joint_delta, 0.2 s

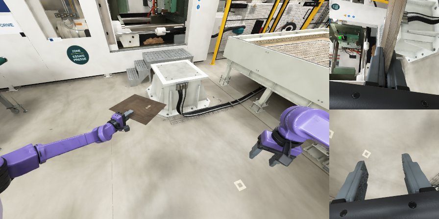R joints 75 103 116 132 -41 -117 100, 340 -388 216, 1 0 -100, 50 87 1, 56. L joints 84 51 69 91 125 -23 -115, 692 170 148, 85 -51 -16, -14 8 -99, 7. Torso joints 808. Base. Camera 136 -5 670, 74 -4 -67, -6 -100 0

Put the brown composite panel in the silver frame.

R500502500501500501499500 L496501503502495494505494 B501500499
